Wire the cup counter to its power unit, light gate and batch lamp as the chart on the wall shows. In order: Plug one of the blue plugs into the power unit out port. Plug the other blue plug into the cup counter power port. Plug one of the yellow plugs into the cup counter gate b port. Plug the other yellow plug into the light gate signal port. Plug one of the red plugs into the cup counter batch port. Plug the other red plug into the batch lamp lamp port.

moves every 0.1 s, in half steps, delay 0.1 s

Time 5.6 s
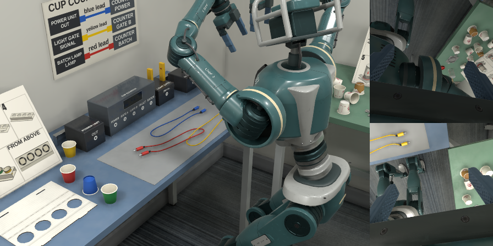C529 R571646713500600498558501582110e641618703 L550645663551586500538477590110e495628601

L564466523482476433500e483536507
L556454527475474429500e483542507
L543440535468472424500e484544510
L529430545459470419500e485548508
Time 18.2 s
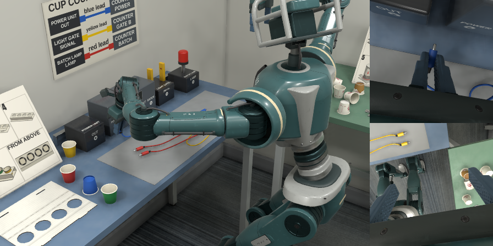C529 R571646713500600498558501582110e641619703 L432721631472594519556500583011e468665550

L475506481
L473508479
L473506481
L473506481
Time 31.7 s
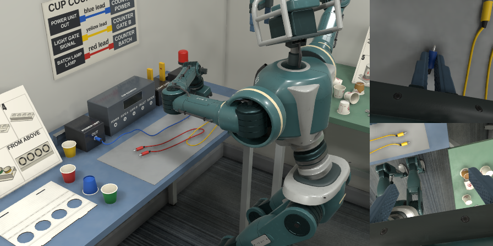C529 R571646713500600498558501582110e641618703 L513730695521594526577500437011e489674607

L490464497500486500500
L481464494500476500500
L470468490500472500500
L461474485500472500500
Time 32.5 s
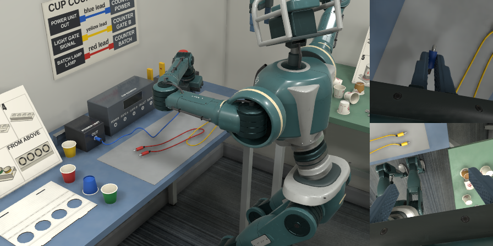C529 R571646713500600498558501582110e641619703 L501717689512594532594500465011e482666598

L449492475500472500500
L456498475498472499500
L458500474498472499500
L458500474500470500500
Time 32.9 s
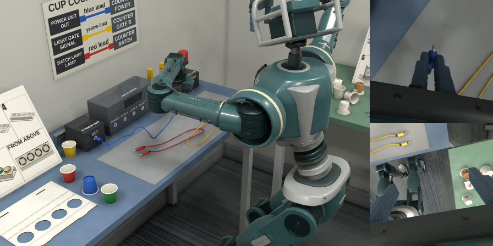C529 R571646713500600498558501582110e641619703 L489716682504594533599500489011e477664592

L463502473500470500500
L464502474500472500500e488492473
L463502473500472500500
L461502470500472500500
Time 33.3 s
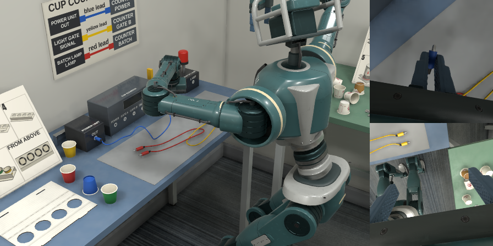C529 R571646713500600498558501582110e641618703 L480716676496594534599500511011e474663585

L462504469500470500500
L463500467500470500500
L459500465500472500500
L457502469500472500500e493492477
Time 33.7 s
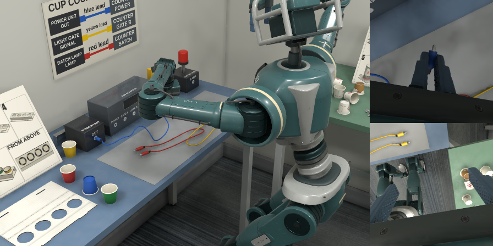C529 R571646713500600498558501582110e641618703 L472716669489594532594500533011e472663579

L456504469500470500500
L456502467499470502500
L454504462500472500500
L450508458500472500500
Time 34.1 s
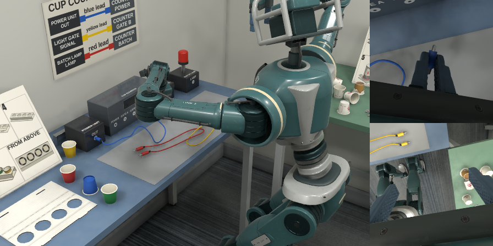C529 R571646713500600498558501582110e641618703 L464717663483594530586500551011e470662573

L447512455498472499500
L447514455498472499500e496500467
L445518455500470500500
L444520459500470500500
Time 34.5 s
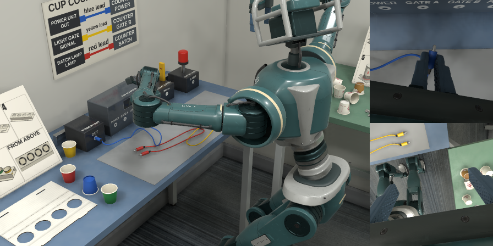C529 R571647713500600498558501582110e641618703 L451720652476594524571500570011e469663566

L445518467500472500500
L447516476499476502500
L451512490499484502500
L458508501500492500500
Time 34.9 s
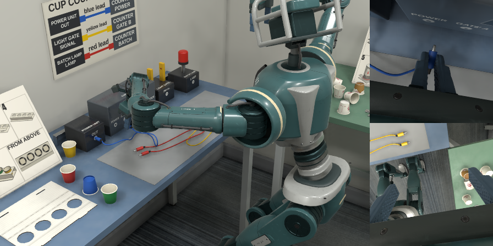C529 R571646713500600498558501582110e641619703 L440724645472594519556500583011e468665562

L471504505500496500500
L484502505
L492500504
L497500501
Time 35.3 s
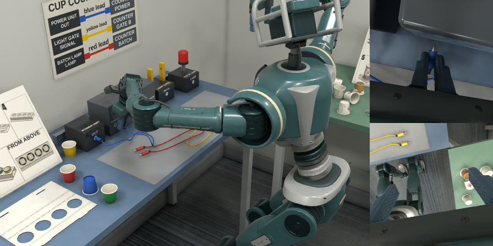C529 R571646713500600498558501582110e641619703 L434725646471594518554500584011e469666565

hold
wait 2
L499498502
L497498503
L496496505
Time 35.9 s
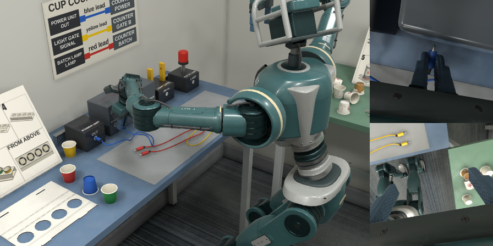C529 R571646713500600498558501582110e641619703 L434724646471594518554500584011e469666565

L496498505
L496498505
L494500504
L494500504
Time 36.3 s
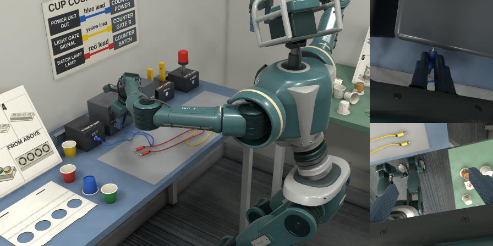C529 R571646713500600498558501582110e641619703 L433724647471594518554500584011e469666567

L494498504e501492504
L494498504502500501500
hold
hold
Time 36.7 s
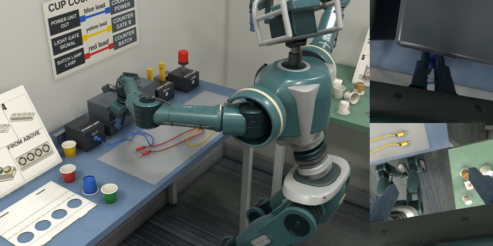C529 R571646713500600498558501582110e641618703 L432724648472594518554500584011e469665568

L495500503
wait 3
L494498504
hold
L492498506
L491498508
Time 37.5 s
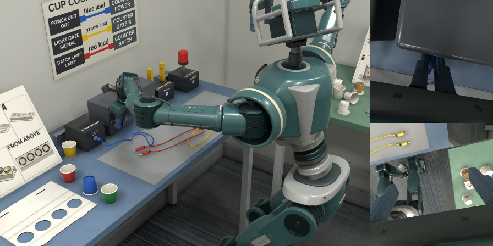C529 R571646713500600498558501582110e641618703 L432724648472594518554500584011e469665568

L489498507
L489500507
L487500508
hold
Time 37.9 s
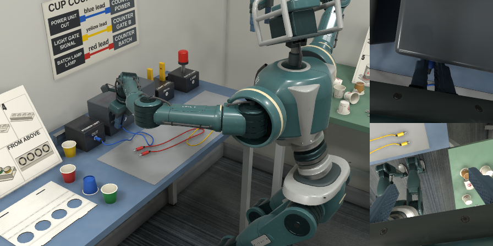C529 R571646713500600498558501582110e641618703 L431724648472594518554500584011e469665569

L491500508
hold
hold
L491500508
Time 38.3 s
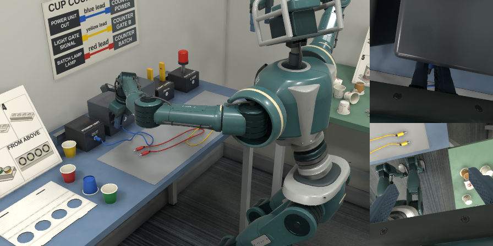C529 R571646713500600498558501582110e641618703 L431724648472595517554500584011e470665570

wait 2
L492500506
hold
L494500506
L494500504
L497500503
L499500502
hold
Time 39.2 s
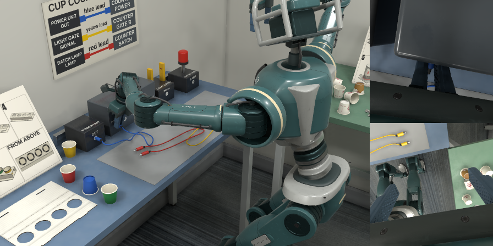C529 R571646713500600498558501582110e641618703 L431724648472594518554500584011e469665569

L500500500
hold
L502500501
hold
hold
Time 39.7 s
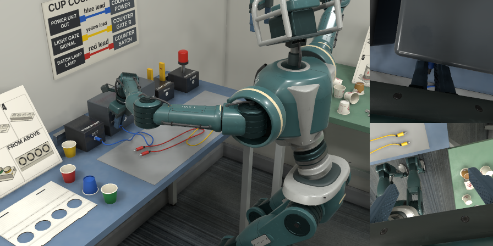C529 R571646713500600498558501582110e641618703 L431724648471594518554500584011e469665569

L503500499500500500517
hold
hold
hold
hold
